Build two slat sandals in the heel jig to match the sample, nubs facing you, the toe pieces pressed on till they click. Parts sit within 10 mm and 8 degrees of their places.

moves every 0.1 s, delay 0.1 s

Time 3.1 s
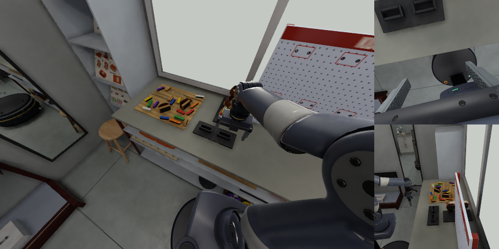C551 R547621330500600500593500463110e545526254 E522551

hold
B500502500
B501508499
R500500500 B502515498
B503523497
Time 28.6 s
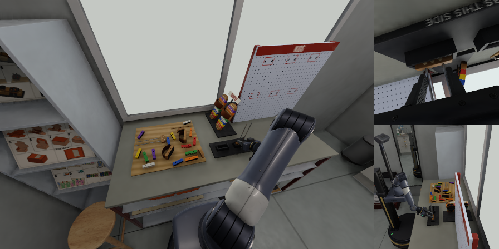C543 R598679397484556581402501480038e581571322 E488543

hold
R500500499
hold
hold
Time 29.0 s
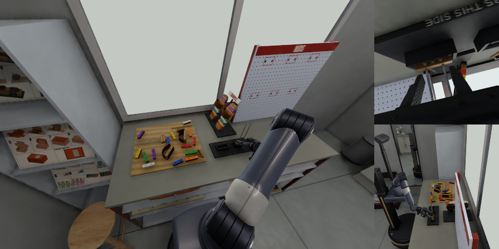C543 R598680397484556581402501480050e581571322 E488543

hold
hold
R502491488
R504483476500499498500
R500477470501493493500
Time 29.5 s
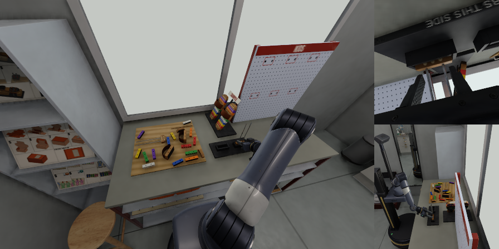C543 R598677393484557581402501480050e582567318 E488543

R491476471502485488486
R476482481504475482500
R463491494506468478500
R456497503508465477500
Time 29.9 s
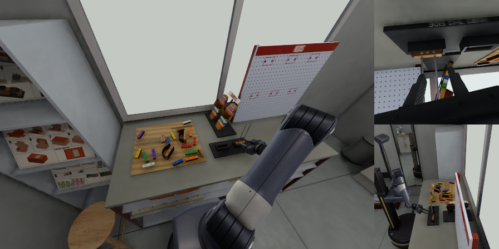C543 R594669384477557579410519460039e580560312 E488543

R454500506509465477500
R453503506510466477500
R452504505510465477500
R453504505511465478500
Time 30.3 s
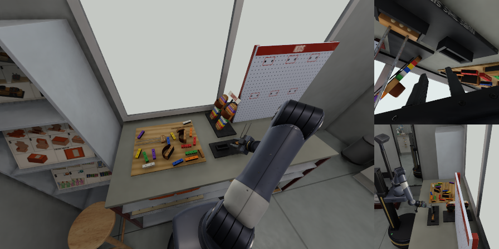C543 R574669386459559569454552428036e573559317 E488543

R453502506513465478500
R455501506514465479500
R456501505515464479500
R457502504515464480500
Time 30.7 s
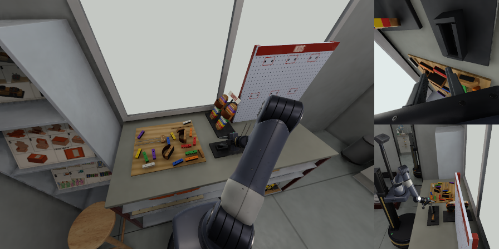C543 R554671389447564555515571431036e565558323 E488543

R457503504516464481500
R457503503517463482500
R458503501517463483500
R458503500517463485500
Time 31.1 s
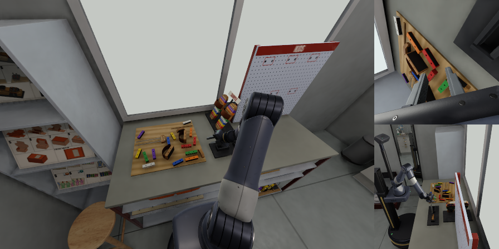C543 R535672391440570539565571472036e554558328 E488543

R458503500517463486500
R457504499518462487500
R459503498518462488500
R459503497518461489500
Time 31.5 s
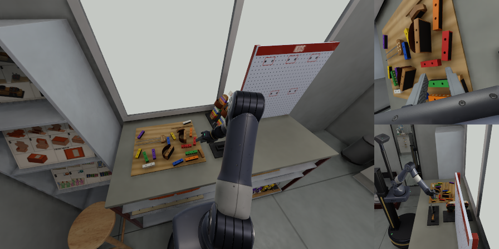C543 R517674391439576523578554531036e543559332 E488543

R459503497518461490500
R459502497518461491500
R459501498518461492500
R461501497517461493500
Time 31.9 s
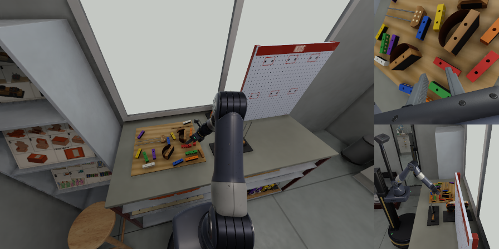C543 R498676390442581509550527583036e531560334 E488543

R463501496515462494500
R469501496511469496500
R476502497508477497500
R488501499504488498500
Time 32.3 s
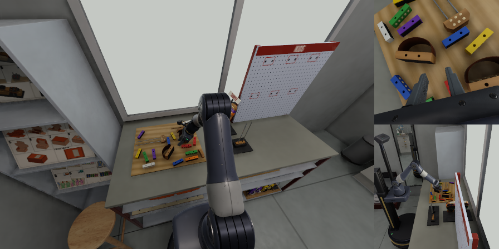C543 R482676390448585497499504600036e520563336 E488543

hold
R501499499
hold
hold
